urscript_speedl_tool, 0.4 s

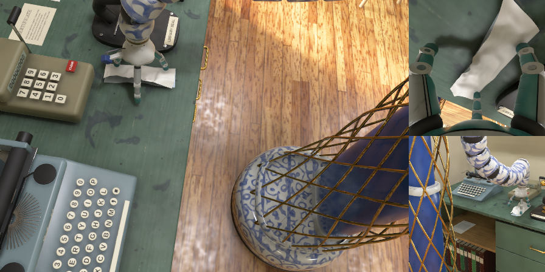R -81 865 583, 0 100 -7, 1 7 100, 142, tips 0 -82 146, 71 41 147, -71 41 147. Camera 1664, 11 90 42, 99 -12 0

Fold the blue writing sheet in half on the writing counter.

speedl(in_tool([0.001, -0.001, 0.001, 0.00, 0.00, 0.00]), a=5)
rq_move(0)
set_thumb([0.000, 0.000, 0.000])
set_index([0.000, 0.000, 0.000])
set_middle([0.000, 0.000, 0.000])
